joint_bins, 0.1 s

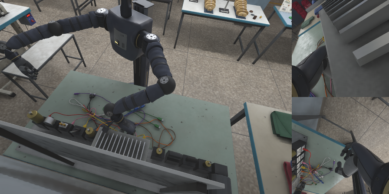R joints 85 29 -80 28 -67 98 -103, 655 -243 154, -24 91 -34, 9 -33 -94, 10, tips 18 29 107, 18 65 108, 6 43 74, -10 41 66, -22 40 59. L joints 91 56 -113 93 -116 97 -22, 517 450 35, 18 8 -98, 41 -91 0, 0, tips 18 -36 106, 18 -57 108, 6 -45 62, -10 -42 56, -22 -41 51. Torso joints 662. Base. Camera 684 677 862, -46 -34 -82, -65 76 5

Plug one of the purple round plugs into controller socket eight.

128 128 128 128 128 128 128 28 128 128 128 128 128 128 128 128 128 128 128 128 128 128 128 128 128 128 127 128 128 128 0 128 128 128 128 128 128 128 128 128 128 128 128 128 128 128 128 128 128 128
